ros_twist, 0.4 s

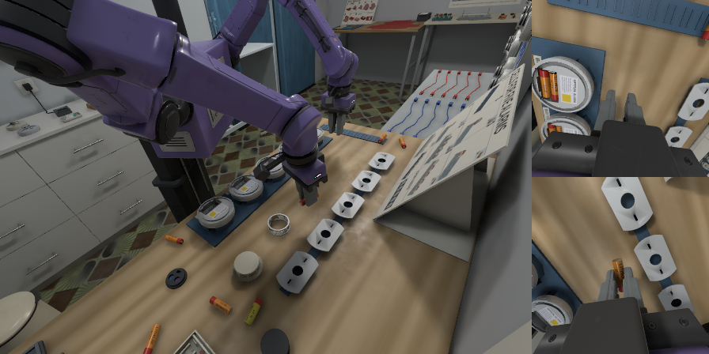R 405 -255 86, 8 12 -99, 66 -75 -3, 13. L 480 86 78, 0 0 -100, 87 -49 0, 17. Base. Camera 435 -666 485, -23 75 -62, 97 19 -13

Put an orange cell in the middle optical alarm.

right_twist: {linear: {x: 0.000, y: 0.000, z: 0.000}, angular: {x: 0.00, y: 0.00, z: 0.00}}
right_gripper: {position: 0.007}
left_twist: {linear: {x: 0.181, y: 0.056, z: -0.004}, angular: {x: 0.00, y: 0.01, z: 0.00}}
left_gripper: {position: 0.017}
cmd_vel: {linear: {x: 0.000, y: 0.000}, angular: {z: 0.000}}
